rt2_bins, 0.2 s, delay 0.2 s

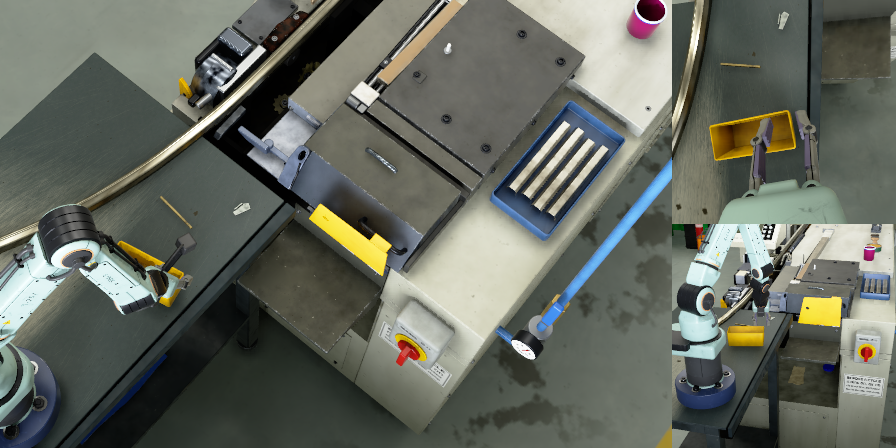R 322 -78 233, 47 13 -87, 25 -97 -1, 31. Camera -87 -580 1992, 34 19 -92, 63 -77 8

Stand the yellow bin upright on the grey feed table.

0 135 135 137 122 134 147 169
